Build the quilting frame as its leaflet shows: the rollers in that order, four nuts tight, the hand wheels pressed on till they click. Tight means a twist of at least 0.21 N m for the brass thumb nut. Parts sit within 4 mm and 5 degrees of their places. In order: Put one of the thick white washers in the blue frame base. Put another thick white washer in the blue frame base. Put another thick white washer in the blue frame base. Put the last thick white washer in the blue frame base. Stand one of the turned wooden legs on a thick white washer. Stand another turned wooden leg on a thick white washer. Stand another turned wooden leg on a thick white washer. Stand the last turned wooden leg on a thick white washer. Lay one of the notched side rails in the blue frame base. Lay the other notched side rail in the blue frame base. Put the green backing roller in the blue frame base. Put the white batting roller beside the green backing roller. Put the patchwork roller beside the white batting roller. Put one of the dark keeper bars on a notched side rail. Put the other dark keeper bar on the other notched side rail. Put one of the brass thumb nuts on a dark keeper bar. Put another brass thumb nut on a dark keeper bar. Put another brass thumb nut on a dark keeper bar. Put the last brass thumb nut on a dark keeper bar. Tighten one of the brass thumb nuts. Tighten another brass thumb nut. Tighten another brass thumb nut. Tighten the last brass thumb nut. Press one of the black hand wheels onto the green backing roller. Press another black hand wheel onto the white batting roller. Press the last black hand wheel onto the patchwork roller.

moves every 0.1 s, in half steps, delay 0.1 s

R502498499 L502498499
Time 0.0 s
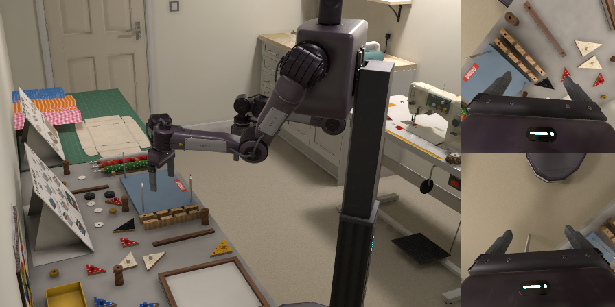C524 R517712723500600500462500408110e603663696 L446703641500600500462500408110e523654615

hold
L499496498499502503500
L496494497498504505500
L492492497496508506500
L487490497497512508500
L484488499496518511500
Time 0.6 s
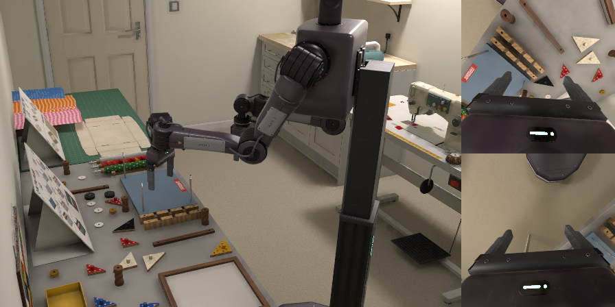C524 R517711723500600500462500408110e603663696 L444701641495600498456496410110e522654612

L481486503496526515500
L477484507495534518500e486500462
L475480517495548518500e482496462
L474476528495564518500e472490465
L475476535495574518500e466486468
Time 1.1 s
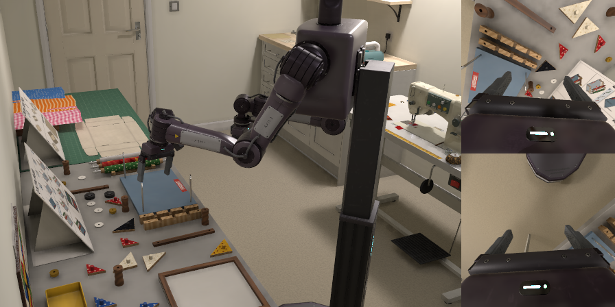C524 R517711723500600500462500408110e603663696 L437697645479598499425483436110e518653604

L480478537495578516500e465482470
L486480536493582512500e464480473
L493482535493586512500e463476474
L499484530490590512500e464474471
L505486524488592512500e464472471
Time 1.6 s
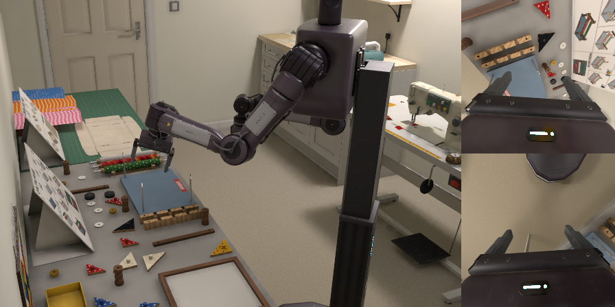C524 R517711723500600500462500408110e603663696 L433692654471595513405470512110e509648596

L510486520487596511500e463468469
L513482514486598512500e460464468
L510470511486598516500e458456465
L503452512488600521500e456446461
L494424510488600530500e450430453
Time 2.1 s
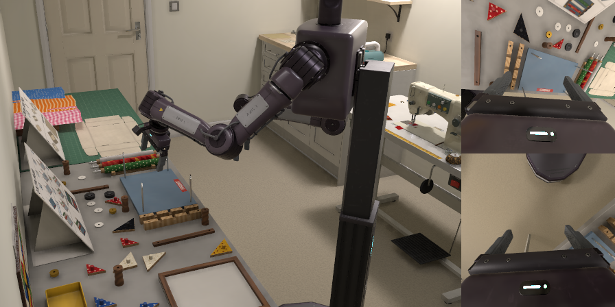C524 R517711723500600500462500408110e603663696 L434685659476594526461466586110e498637586

L487406502487596537500e450416444
L493410486485590537500e459408435
L503424465481584534500e472404429
L509442442478574528500e490412425
L509460422480556523500e506422426
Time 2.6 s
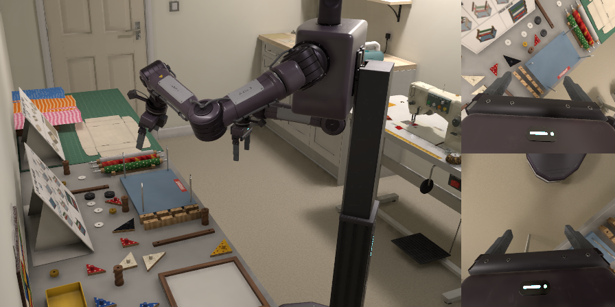C524 R517711723500600500462500408110e603663695 L433664652471590533548484586110e489613566

L506472408482540518500e518428427
L504478400482526513500e527434429
L507484396485516510500e536444433
L516490401487514506500e544454436
L524494408491512504500e550464442
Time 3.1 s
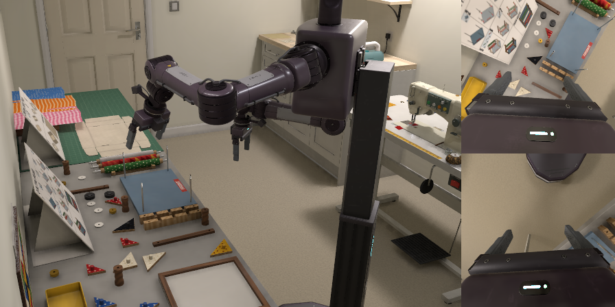C524 R517711723500600500462500408110e603663695 L435659624468591526570504572110e499595545

L530496416493510504500e552468448
L537500426496508500500e551476455
L542502435497508499500e553484458
L542504446499508498500e553488463
L543506457503506496500
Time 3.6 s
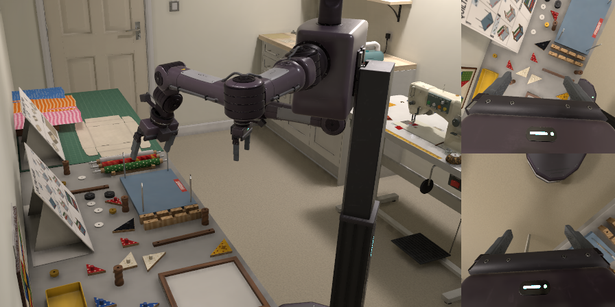C524 R517711723500600500462500408110e603663696 L444660603470592526576507565110e515589531

L543508465503504496500
L540506473504504498500
L503498501500500500500
hold
hold
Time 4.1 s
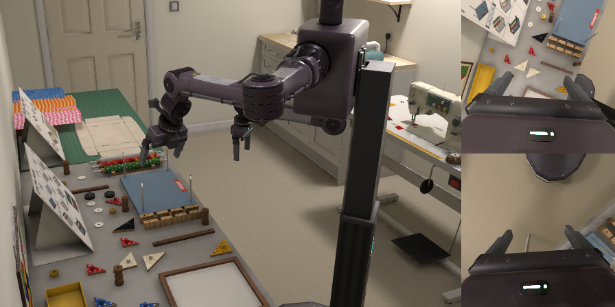C524 R517711723500600500462500408110e603663696 L449661599471592527577505564110e521588528

hold
hold
hold
R503498501
R494496505502496504500
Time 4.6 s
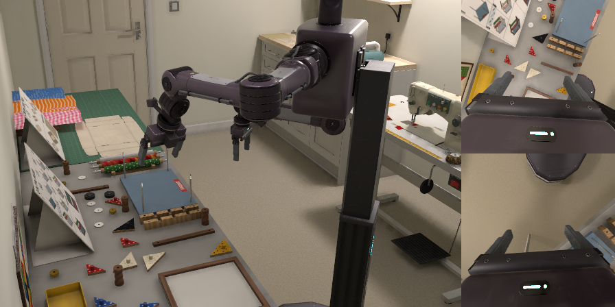C524 R517711723500600500462500408110e603663696 L449661599471592527577505564110e521588528

R484490512505490506500
R473482518511484508500
R464474522514478511500 L504498503
R454466525517472516500
R446460526520466519500
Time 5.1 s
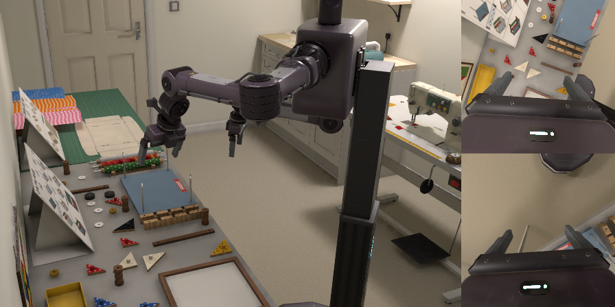C524 R507706728490599510478508403110e601663703 L449661599471592527577505564110e521588528

R437452526525460519500
R433444526529454519500
R430440525532450520500
R430436521536444518500
R433432517539440516500e482474578
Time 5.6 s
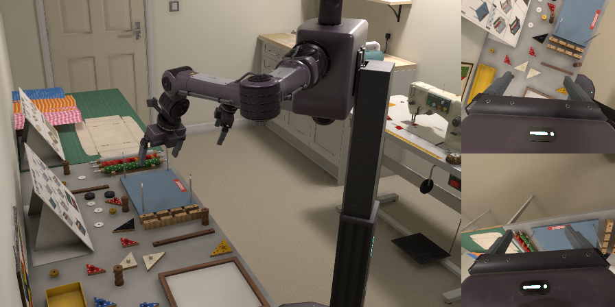C524 R488690734464589528520536409110e596659723 L449661599471592527577505564110e521588528

R440432514543438515500e483468579
R448436508544434512500e484458586
R457444508547432506500e485448588
R469452509550434502500e489440586
R481462511550434498500e494434583
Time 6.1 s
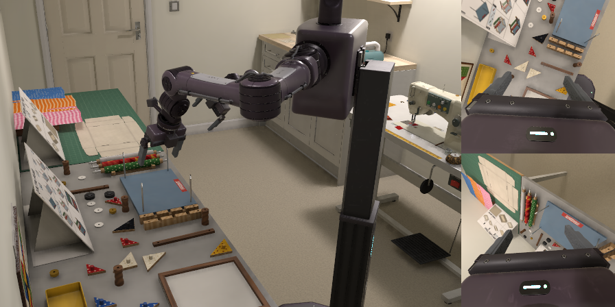C524 R473674737438571532560570461110e592646747 L449661599471592527577505564110e521588528

R495470516552432492500e498424579
R503472521556430486500e501414575
R511472522556428483500e502408568
R517474525556430482500e506408557
R526478530552434479500e509414545
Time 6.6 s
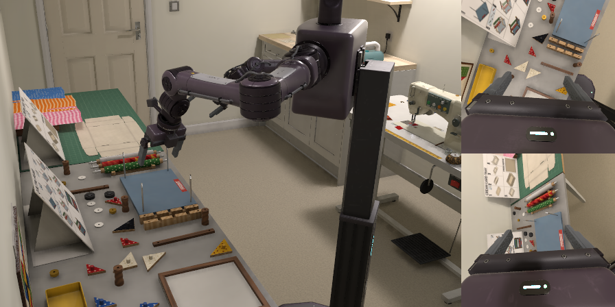C524 R474666742428566522568559544110e594622767 L449661599471592527577505564110e521588528

R535482536548440476500e515418535
R546486544544444476500e524422526
R556488551539450474500e530426521
R567492554534456474500e537436513
R574492555530460474500e544442507
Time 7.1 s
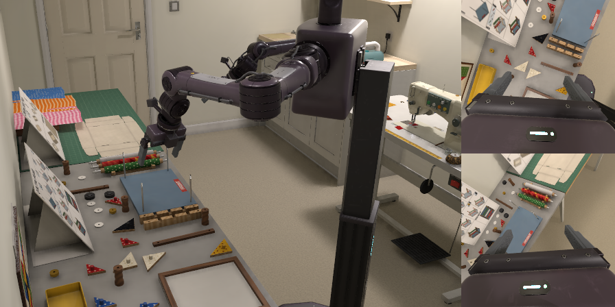C524 R487663755435575515540517590110e603601774 L449661600471592527577505564110e521588528

R579494552523464475500e547450501
R579494548517468476500e548460499
R579496539512470479500e546468493
R578498531508474480500e547478491
R573498522505478484500
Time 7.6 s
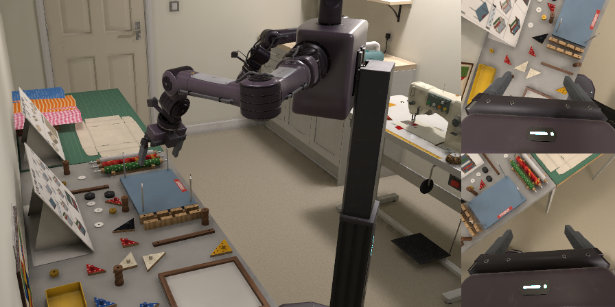C524 R509662767449585510511496599110e618589772 L449660600471592527577505564110e521588528

R567500514500480487500
R560500509497482488500
R553500503497484490500e531502487 Le496502502
R546500498497486495500
R539498494496486495500
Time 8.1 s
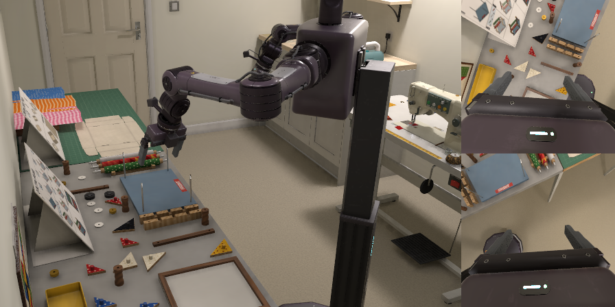C524 R524662769456590501494496600110e629588768 L449661600471592527577505564110e521588528

R534502492494490496500
R524500495496492497500e513506494 Le497500504
R516498497497496499500e507508496
R507498496498498501500
hold
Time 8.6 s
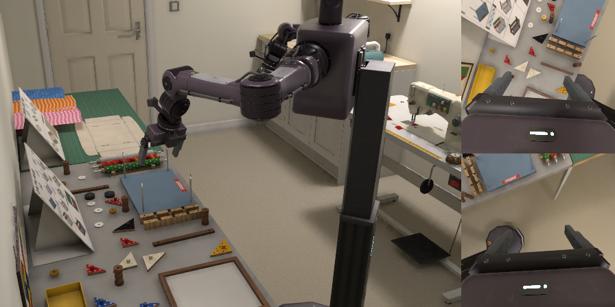C524 R530662768458590494487500599110e633589766 L449660600471592527577505564110e521588528

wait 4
R504496500
hold
hold
hold
R502502499 L502502499
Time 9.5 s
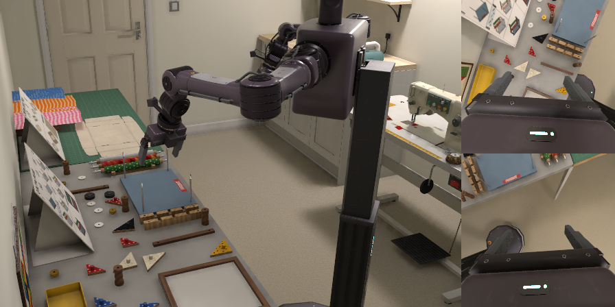C524 R530662768458590495487500599110e633589766 L449660600471592527577505564110e521588528

R502512499e495514503 L502512499e496514502
R504526498e495530503 L502526499e496530502
R502536499e496540502 L502538499e496540502
R502546499e495540503 L502546499e496542502
R502552499e495540503 L504552498e496542502
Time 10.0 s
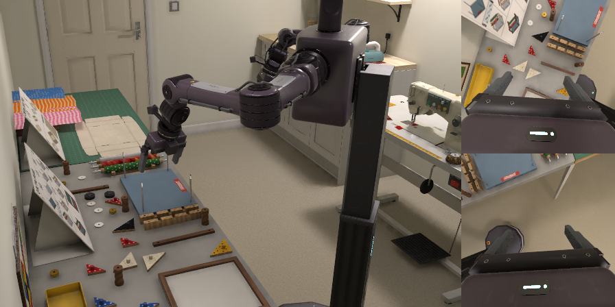C524 R530670768458591495487500599110e633597766 L449669600471592527577505564110e521596528

R504546498e495540503 L502544499e496540502
R502534499500500500500e496538502 L502536499e496540502
R502536499e495540503 L504538498e496540502
R504538498e496540502 L504536498e498540501
R502536499e496540502 L502536499e496540502
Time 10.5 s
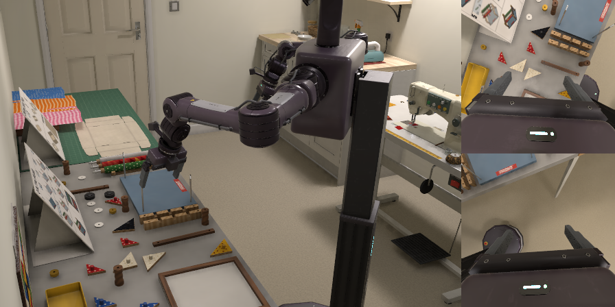C524 R530682768458591495487500599110e633608766 L449681599471592527577505564110e521607528

R502538499e496538502 L502538499e496540502
R502538499e496538502 L502538499e496540502
R502536499e496540502 L502536499e496540502
R502536499e496540502 L502536499e496540502
R502536499e496538502 L504536498e496540502
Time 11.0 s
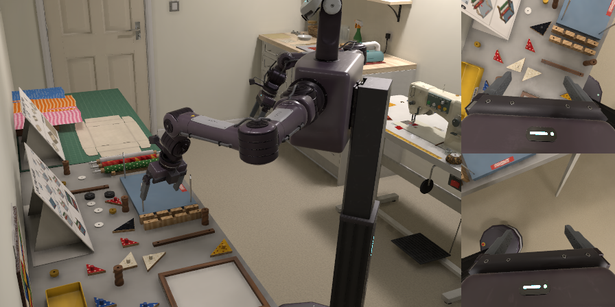C524 R530693768458591495487500599110e633619766 L449692600471592527577505564110e521618528

R502532499e496538502 L502532499e498540501
R502520499e498534501 L502520499e498534501
Re498518501
L502500499
R502500499
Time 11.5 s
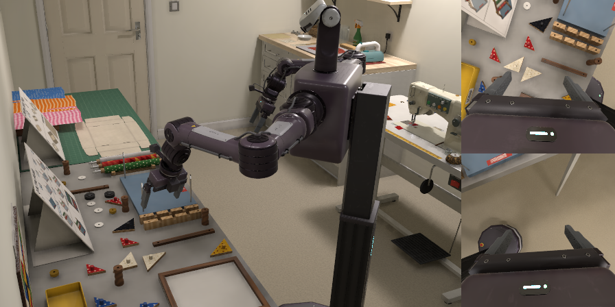C524 R530698768458591494487500599110e633626766 L449697600471592527577505564110e521625528

hold
hold
R492502493 L510500497502502499500
R477504485500496500460 L521502492504502500500
R455506471500492500460 L534504483506504499500
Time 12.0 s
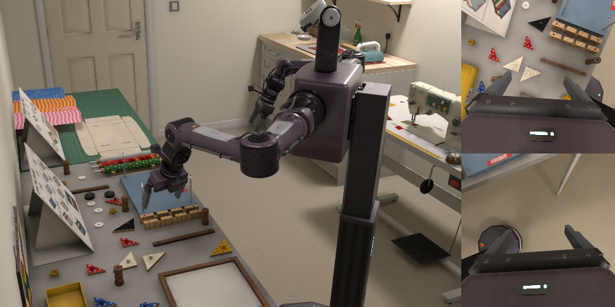C524 R527699766458591494486500599110e630625767 L451697599472591529577504563110e523624527

R434510461500490500460 L543506479507506496500
R423512456501488502500 L535504481505504497500
R418512456501486502500 L524504486
R416512456499482503460 L513502494
R416510456499480503466
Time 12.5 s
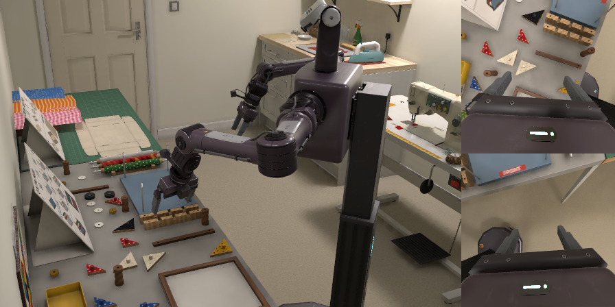C524 R506702755459590488473500596070e607625774 L459698595474591533579501561110e532622524

R420510455501480502500e403494507
R420510455499480503500
R418512456499482503500
R418512456501482502500
R419512457500480500500
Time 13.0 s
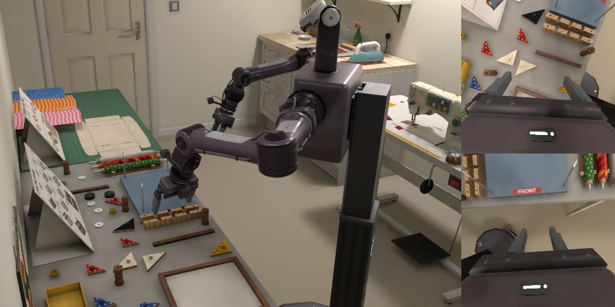C524 R482706742461590480455500589046e580625773 L459698595474591533579501561110e532622524

R419514457498480501500
R418514456499484503500
R420512455499486503500
R423510457499488503500
R431510463501490502500
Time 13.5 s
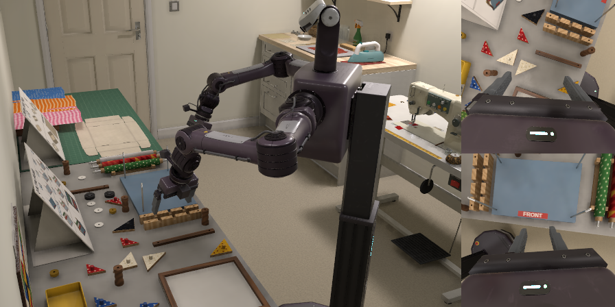C524 R458710730464589473442501581046e555628762 L458698595474591533579501561110e532622524

R450506475501494502500
R470500488
R489498496
R500498500
R504498503500500500500
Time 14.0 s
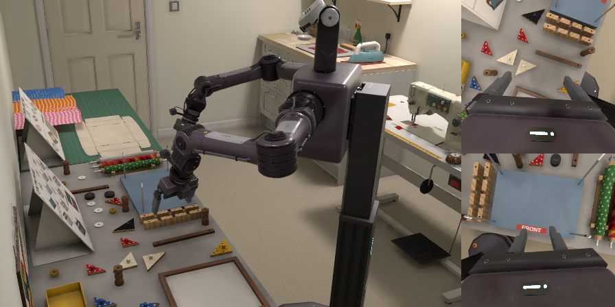C524 R450711726464589473439500580046e547629756 L458698595474591533579501561110e533622524

hold
hold
hold
L504498500
hold
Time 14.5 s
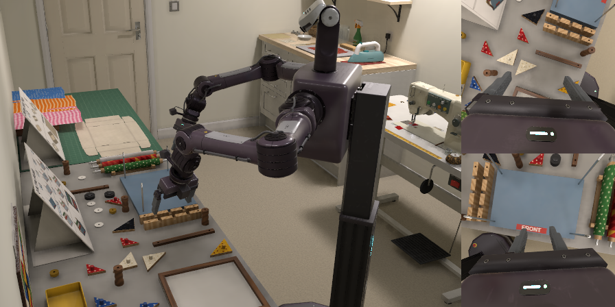C524 R450711726464589473439500579046e547628756 L458698595474591533579501561110e533622524

hold
hold
hold
B503496505
B508490514
B515482525
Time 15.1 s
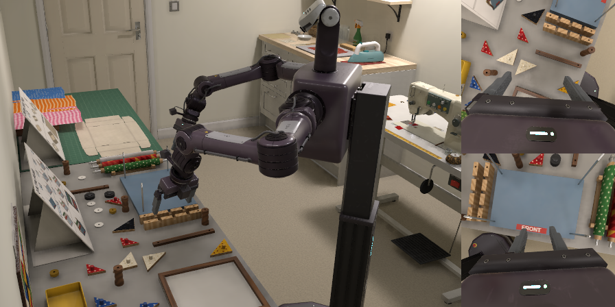C524 R449711725465589472438500579046e544628757 L459698594474591533579500562110e534622525

B521475534
L501498506500500500500 B526469542
B530464549
B535460557
B539456563
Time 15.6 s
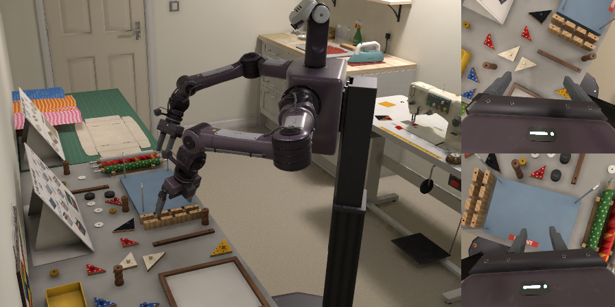C524 R430711723470589467427500568046e516629769 L461698595469591528568500573110e547622539

B542453567
B543451569
B544451571
B545451571
B544451570
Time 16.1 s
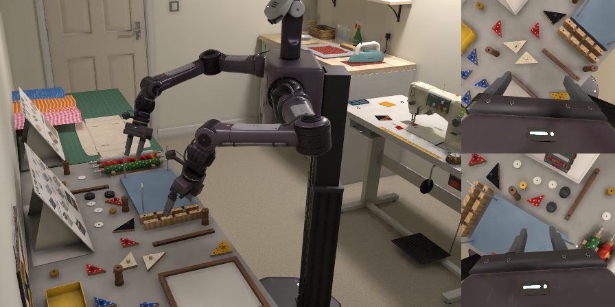C524 R400711710480589460411500546046e470628778 L464698594463591519546500589110e562622564

B541453567
B539455563
B536459557
B531464551
B526470543
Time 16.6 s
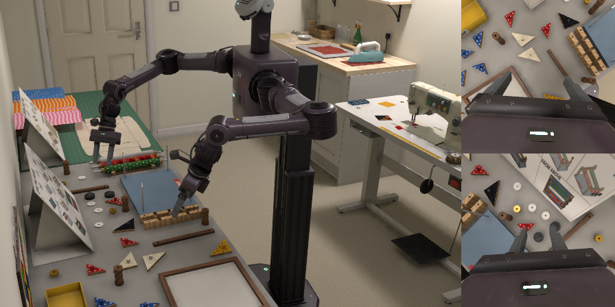C524 R376711692490589456403500523046e429628775 L466698596459591509523500597110e569622589

B521475534
B515481526
B509489516
B504496506
hold
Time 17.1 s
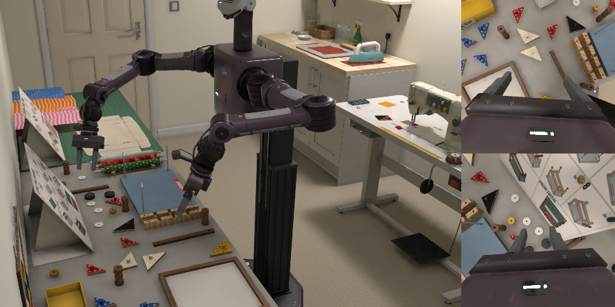C524 R367711683495589455401500513046e415628772 L467698596458591505513501599110e570621599

hold
hold
hold
hold
hold
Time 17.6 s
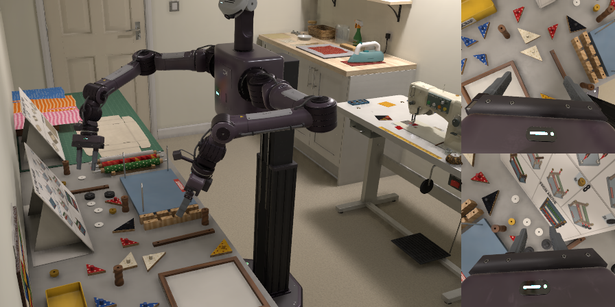C524 R368711682494589455401500513046e415628772 L467698595458591505513500599110e570622598

hold
hold
R502510504
R501524506
R500548509
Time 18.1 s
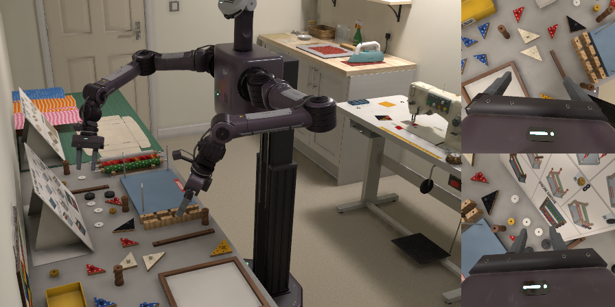C524 R368713682494589455401500513046e415630772 L467698595458591505513500599110e570622598

R500566509
R501574511
R501568511
R503550510
R503530505
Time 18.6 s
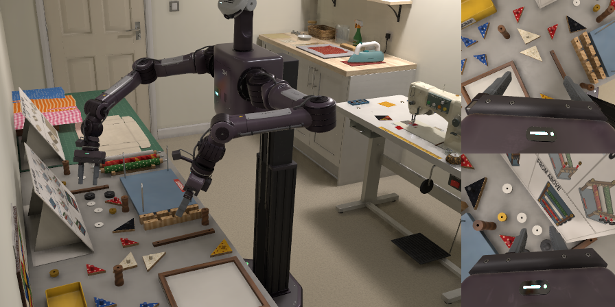C524 R367731684495589456401501513046e416639769 L467698595458591505513500599110e570622598

R503514505
hold
hold
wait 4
R500498504
hold
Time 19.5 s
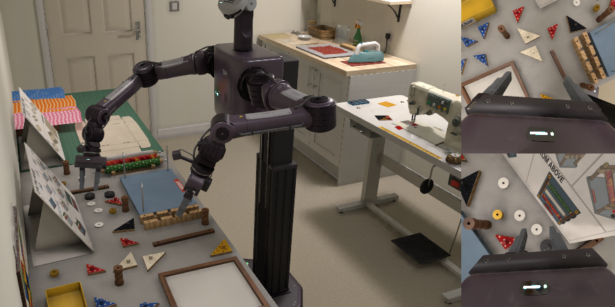C524 R367734685494589455401500513046e416640769 L467698595458591505513500599110e570622598

hold
hold
R504506498
R506516495
R508534489498502501500
R509546487
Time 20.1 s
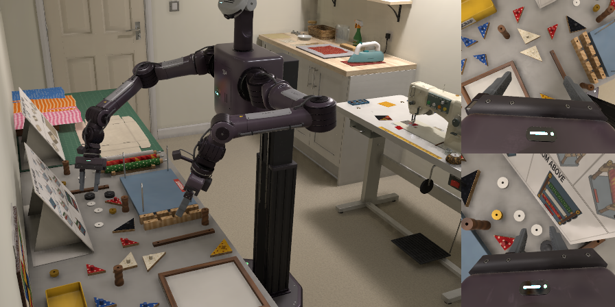C524 R368736684494589455401500513046e417642766 L467698596458591505513500599110e570622598

R506546490
R505538496
R503528501
R502516504
R502506504
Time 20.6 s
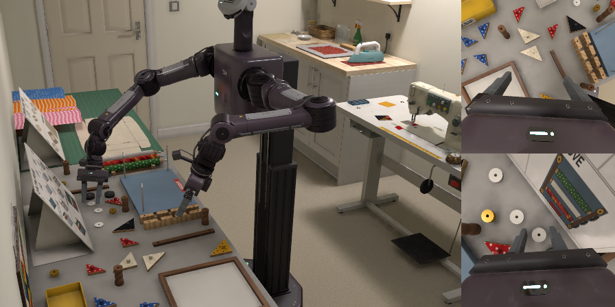C524 R369747681494589455401500514046e419648761 L467698595458591505513500599110e570622598

hold
hold
R501498502500500500460
R501498502500500500460
R502498504500500500460
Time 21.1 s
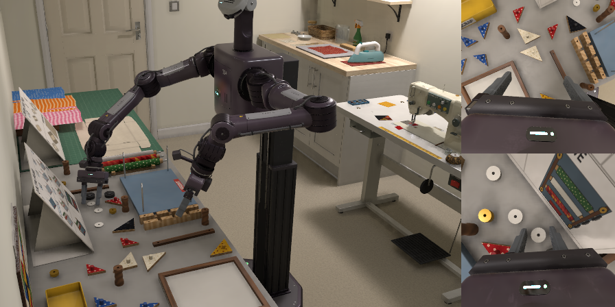C524 R369748681494589455401500514046e419648761 L467698595458591505513500599110e570622598

hold
R502498504500500500466
hold
hold
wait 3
R502486504
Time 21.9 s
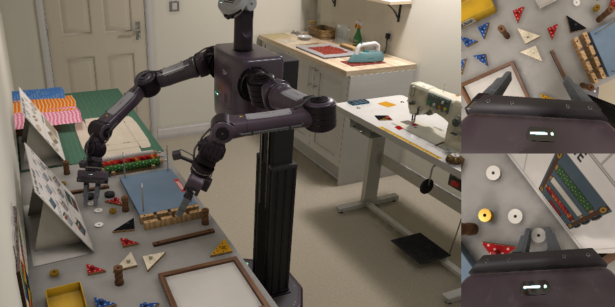C524 R369748682494589455401500514029e419648761 L467698595458591505513500599110e570622598

R502468504
R504442503
R509422505500496500500
R535426507500490500500
R567442509500486500500
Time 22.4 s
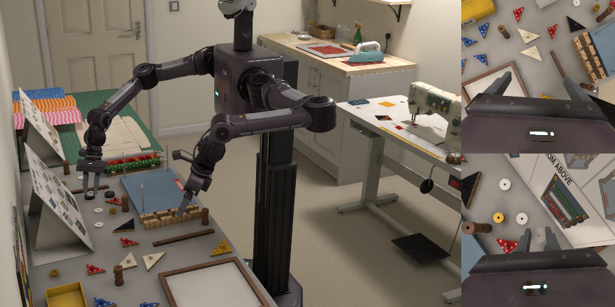C524 R372733682495589455401500510029e416639770 L467698595458591505513500599110e570622598

R585458510500482500500
R591468509499478498500
R595474507499476498500
R594474505500474500500
R593474508500474500500
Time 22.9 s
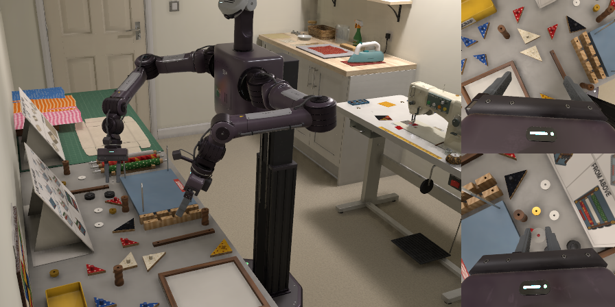C524 R397723684504589455401499490029e417634782 L467698596458591505513500599110e570622598

R594478510501474497500
R592480511501472497500
R590480511500472500500
R589478510500472500500
R591478509499472498500e498488496
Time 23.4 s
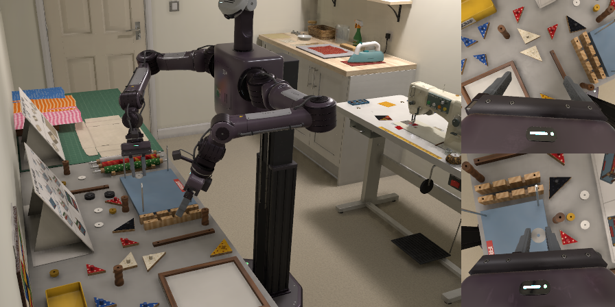C524 R423718686516589458407499464029e418631786 L467698596458591505513500599110e569622598

R594480510499474498500e498490496
R595482511500476500500e498494496
R597482511500478500500e497494488
R595482507500480500500
R586486507500482500500
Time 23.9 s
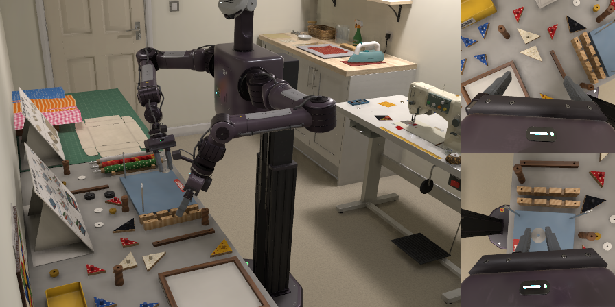C524 R449712688525589462417499444029e417629784 L467698596458591505513500599110e569622598

R573488509501488497500
R555490507501492497500
R537492507
R523494506
R513496505
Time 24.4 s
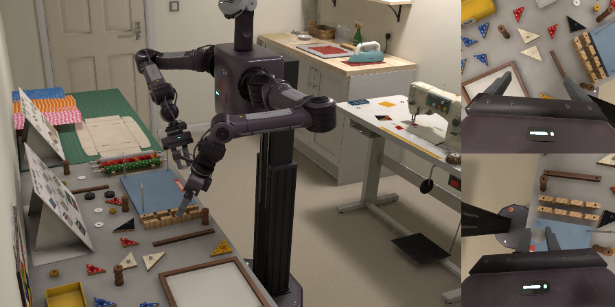C524 R462710689528589464421501439029e416630781 L467698595458591505513500599110e569622598

R508496503
hold
hold
hold
R505502496
R512502488
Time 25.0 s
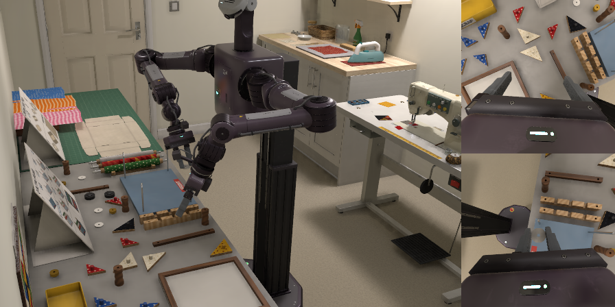C524 R463710689528589464421501439029e416630780 L467698596458591505513500599110e569622598

R518504478499500503500
R523506473
R521506479
R512506488
R505508497
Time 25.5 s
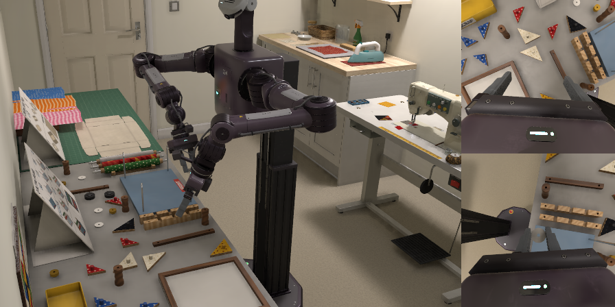C524 R468712682527589464421500438029e415632771 L467699595458591505513500599110e569622598

R503508501
R501506502
R501506502
R501506502
R501506502
